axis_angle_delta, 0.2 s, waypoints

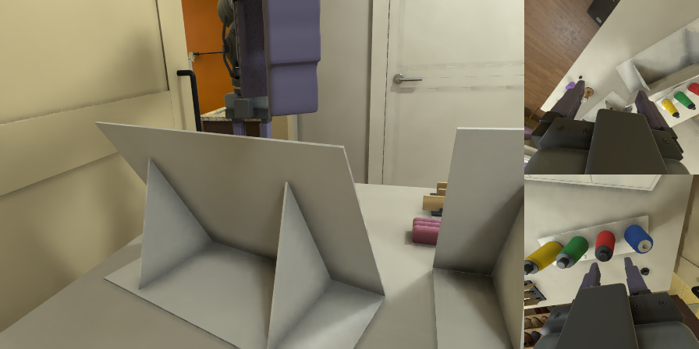R 251 -517 154, 0 0 -100, 84 -55 0, 46. L 319 -26 330, 0 0 -100, 0 -100 0, 94. Base. Camera 382 242 355, -18 -93 -31, -98 21 -6

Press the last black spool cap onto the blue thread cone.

right position: 0.3 -4.3 -1.1
left position: 0.0 0.0 0.0
base: 0.0 0.0 0.0
